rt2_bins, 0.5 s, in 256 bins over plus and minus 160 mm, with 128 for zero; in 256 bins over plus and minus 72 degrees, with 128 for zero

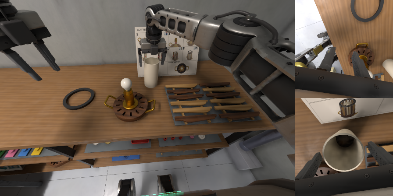R 622 -75 149, 14 1 -99, 6 -100 0, 110. L 381 251 272, 0 0 -100, 86 -51 0, 40. Base. Head -5 48. Camera 119 -7 425, 67 -6 -74, -9 -100 0

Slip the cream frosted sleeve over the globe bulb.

0 130 127 123 128 128 128 0 128 128 128 128 128 128 162 128 128 128 128 128
